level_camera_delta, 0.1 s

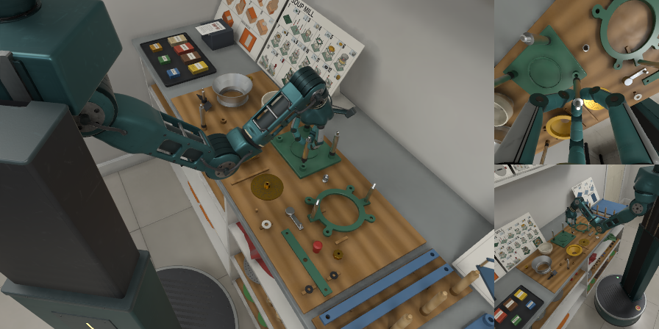R 178 717 707, -2 100 -1, -63 -3 -77, 10, tips 0 -12 152, 13 8 152, -11 6 152. Base. Camera 864, 0 76 65, 100 0 0

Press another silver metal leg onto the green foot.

R499511501500500498490t500512494i482489489m516492491 B500500500
